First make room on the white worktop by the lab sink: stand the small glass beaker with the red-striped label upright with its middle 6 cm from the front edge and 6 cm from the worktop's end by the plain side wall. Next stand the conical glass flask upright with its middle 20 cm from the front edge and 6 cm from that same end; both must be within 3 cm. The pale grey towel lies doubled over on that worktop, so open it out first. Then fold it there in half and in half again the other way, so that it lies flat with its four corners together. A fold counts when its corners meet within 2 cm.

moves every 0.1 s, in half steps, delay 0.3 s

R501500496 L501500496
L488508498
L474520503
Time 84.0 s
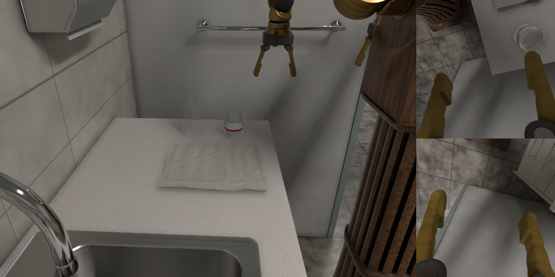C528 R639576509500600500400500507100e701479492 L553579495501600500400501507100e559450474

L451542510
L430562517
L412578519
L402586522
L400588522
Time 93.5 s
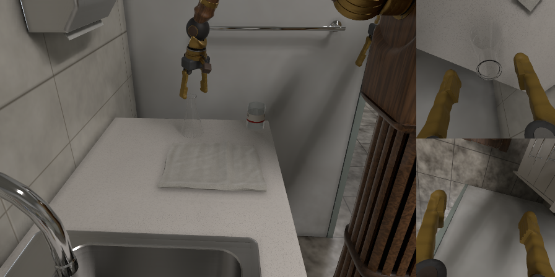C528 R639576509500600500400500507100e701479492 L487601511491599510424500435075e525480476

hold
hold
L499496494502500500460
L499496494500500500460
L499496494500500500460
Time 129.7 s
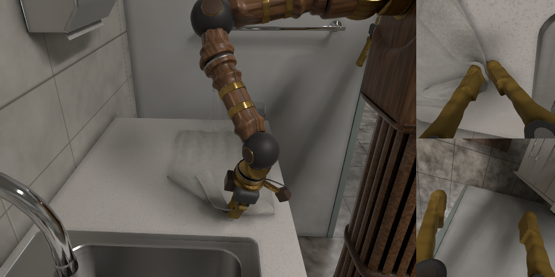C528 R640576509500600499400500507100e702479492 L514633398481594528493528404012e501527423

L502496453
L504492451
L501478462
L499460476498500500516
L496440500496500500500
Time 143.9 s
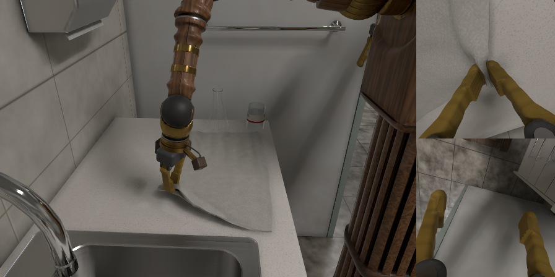C528 R640576509500600499400500507100e702479493 L475628414487599505455498411004e501508438

L490516487491488505518
L492508485
L492502481
L488500471500500500500
L485500462
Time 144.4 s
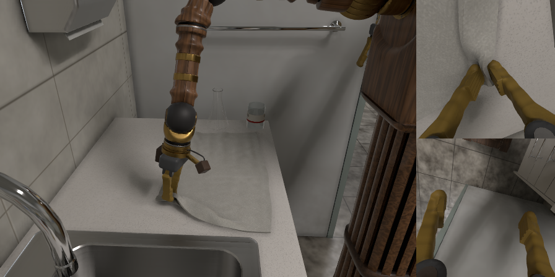C528 R640576509500600499400500507100e702479493 L474633412483598492468486406007e501510437

L482502454
L482502450
L482504450
L482504452
L482504452
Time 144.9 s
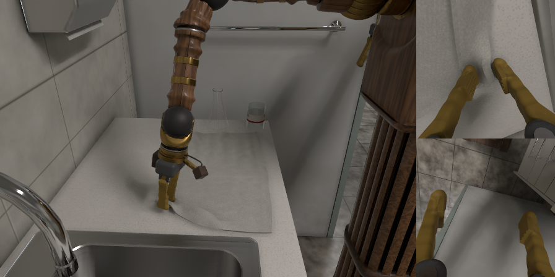C528 R640576509500600499400500507100e702479493 L472633405483598491469486406022e500512435

L484500456
L485494462
L488484469
L491470479
L497456488502500500516
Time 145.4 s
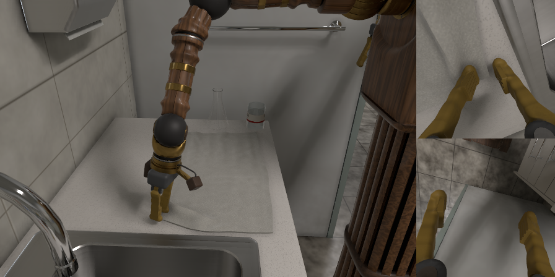C528 R640576509500600499400500507100e702479493 L469634397483598491469486406022e500517431

L500440498504498500500
L503430506508494497500e506438546
L506432515514488496500
L509442523519484494500
L509458521519484494500
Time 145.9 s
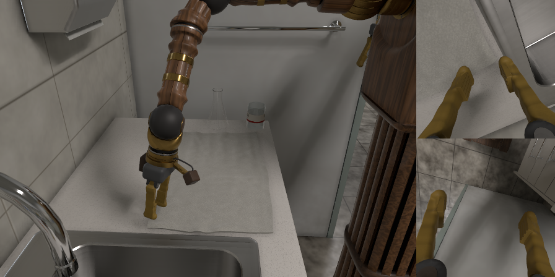C528 R640576509500600499400500507100e702479493 L468626394483598492469487406038e500514433

L508472517516488496500
L505484509510494497500
hold
L500498500
L498500498502498500500
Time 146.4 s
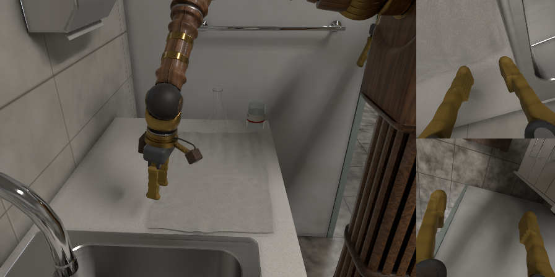C528 R640576509500600499400500507100e702479492 L469616398486599501478497403038e501507438

hold
hold
L500500496
L500502500500504500500
L501502506500508500500
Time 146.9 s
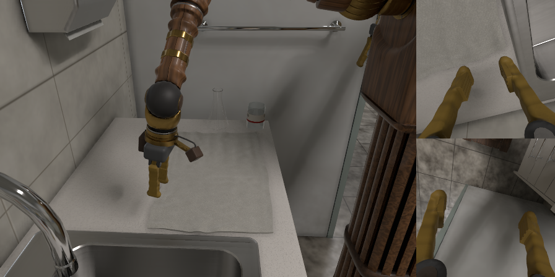C528 R640576509500600499400500507100e702479492 L470615399486599503479500402038e501507438

L500504518500516500500
L500504530500526498500
L499504542500534498500
L498506551500542498500
L501508554502544498500
L501508556502546498500
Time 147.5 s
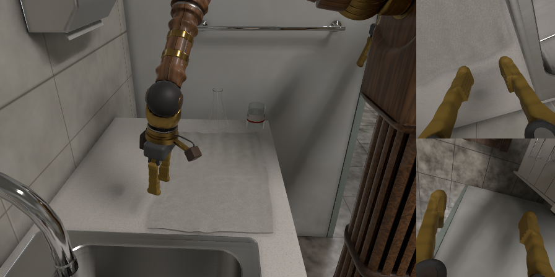C528 R640576509500600499400500507100e702479492 L470616402487599504469500405038e501506439

L501506558500546498500
L501506558500548498500
L501506558500548498500
L501506556500548498500
L501506556502546498500e506480519
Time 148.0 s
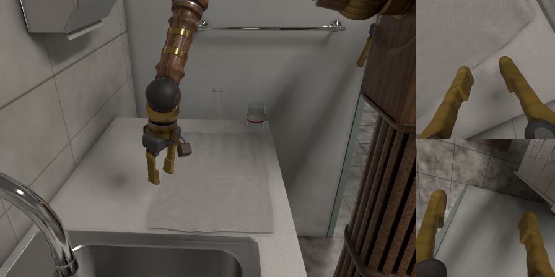C528 R640576509500600500400500507100e702479492 L470617413490599507444501417038e502503442

L501506556500546498500e506480517
L501506556502546498500
L501506556500546498500
L503506556500546496500
L503506554500546496500
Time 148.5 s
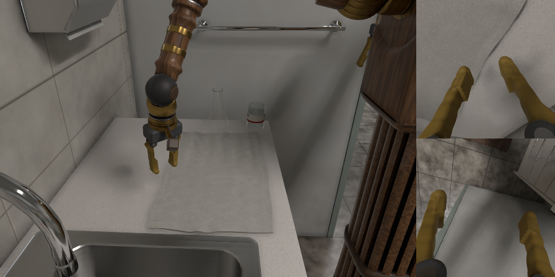C528 R640576509500600500400500507100e702479493 L470618426495599510418501443038e502501444

L505506554500546498500
L504508552500546498500
L504514550500546498500
L504522550500546498500
L504530548498542498500
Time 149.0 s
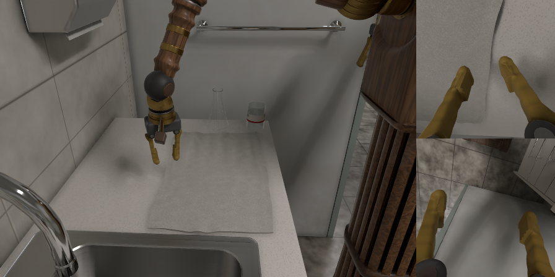C528 R640576509500600499400500507100e702479493 L470620439500599511404503473038e503500446

L505532542498536498500
L504526530498526500500
L502514514
hold
L501498496500502500500
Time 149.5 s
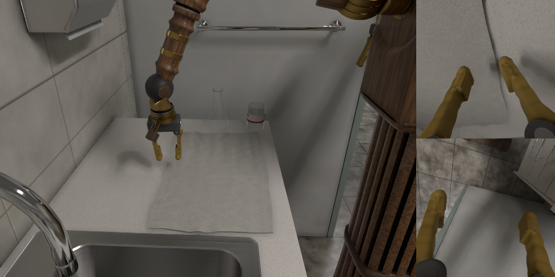C528 R640576509500600500400500507100e702479493 L471626449504600509400504502038e503504448

hold
hold
hold
hold
hold
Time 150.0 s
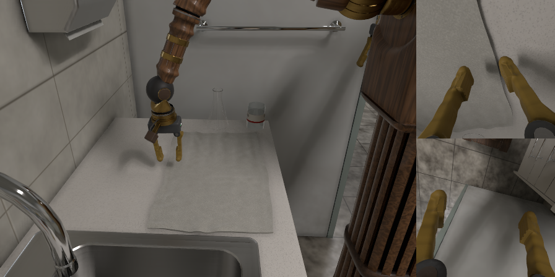C528 R640576509500600499400500507100e702479493 L471628451505600508400504507038e503506448

hold
L501494496
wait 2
L501512496
L501530496e502530516
Re501524510 L499542494e502544514
Re505522509 L500542496e504544516
L503528496e504530518
L509514495500500500488e507512523
L515502494e507500527
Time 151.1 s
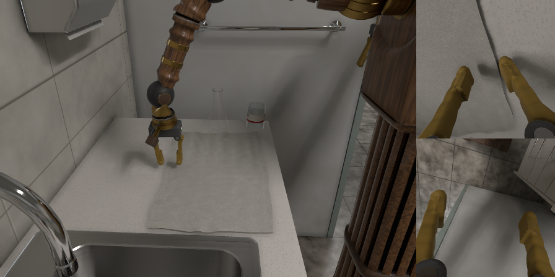C528 R640576509500600500400500507100e702479492 L471632451505600508400504507038e502510447

L515498494500500502481e505494528
L515496494e505492528
L513496494500500502492
L511496495502500500493
L507496495
